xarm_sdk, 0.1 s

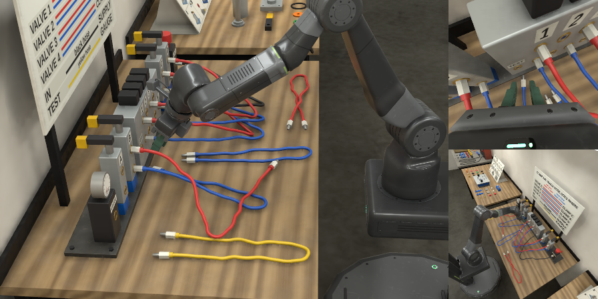R 703 120 86, 47 -16 -87, -31 -95 0, 26. Base. Camera 302 1563 1025, 13 -83 -54, -99 -13 -5
arm.set_servo_cartesian([702.6, 120.4, 86.1, -180.0, -29.9, -18.3])
arm.set_gripper_position(202)
base.move(0.0, 0.0, 0.0)

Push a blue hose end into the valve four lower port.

arm.set_servo_cartesian([702.4, 119.9, 78.2, -179.8, -30.3, -18.9])
base.move(0.0, 0.1, 0.0)
